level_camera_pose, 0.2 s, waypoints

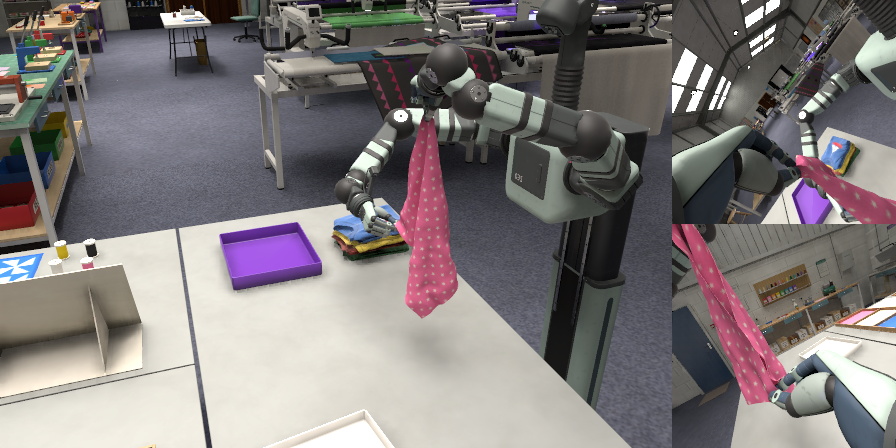R 139 618 1244, 89 27 -36, -38 0 -93, 0, tips 13 35 104, 14 43 105, 5 38 52, -8 36 46. L 176 313 1148, -5 93 37, 11 37 -92, 0, tips 14 -33 104, 15 -44 104, 6 -38 53, -8 -36 47. Base. Camera 893, -1 44 90, 100 3 0
R535654561589527464462500407000t500500500i500500500m500500500r500500500 L544578537495593537511537408000t500500500i500500500m500500500r500500500 B500500500

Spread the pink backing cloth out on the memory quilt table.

R531652565585536462459499409000t501512495i501488495 L542579535491593536517537409000t500488495i501509496r500501501
